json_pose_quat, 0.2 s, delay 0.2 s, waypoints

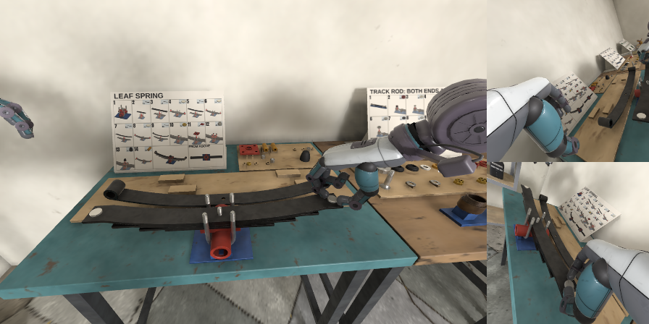R 575 -227 109, 4 4 -100, 70 71 6, 6, tips 23 38 133, 27 74 136, 9 54 84. L 654 465 235, 22 -40 -89, -70 57 -43, 56, tips 21 -19 153, 30 -96 155, 6 -96 155. Base. Head -4 31. Camera 268 -6 402, 85 -6 -52, -7 -100 0
{"right": {"position": [0.575, -0.227, 0.109], "rotation": [0.010, 0.378, 0.925, 0.028], "gripper": 0.006, "thumb": [0.023, 0.038, 0.133], "index": [0.027, 0.074, 0.136], "middle": [0.009, 0.054, 0.084]}, "left": {"position": [0.654, 0.465, 0.235], "rotation": [0.016, -0.399, 0.886, -0.233], "gripper": 0.056, "thumb": [0.021, -0.019, 0.153], "index": [0.030, -0.096, 0.155], "middle": [0.006, -0.096, 0.155]}, "base": [0.000, 0.000, 0.000], "head": [-0.070, 0.542]}

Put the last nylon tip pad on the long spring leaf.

{"right": {"position": [0.576, -0.228, 0.104], "gripper": 0.000, "thumb": [0.024, 0.041, 0.132], "index": [0.027, 0.071, 0.134]}, "left": {"position": [0.655, 0.465, 0.235], "rotation": [0.014, -0.401, 0.886, -0.232]}}
